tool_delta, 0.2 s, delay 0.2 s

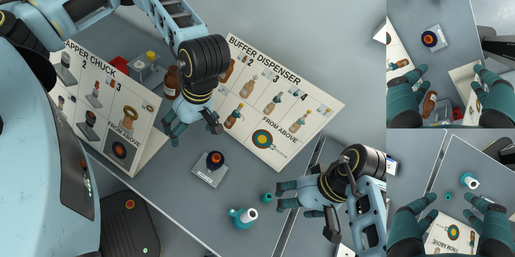R 303 495 115, 0 100 0, -99 0 14, 49, tips 19 -33 131, 19 32 131, -19 33 131, -19 -33 131. L 46 455 280, 0 100 0, -85 0 -53, 81, tips 19 49 131, 19 -49 131, -19 -49 131, -19 49 131. Base. Camera 695, 10 85 52, 99 -12 0

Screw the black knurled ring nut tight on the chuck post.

done
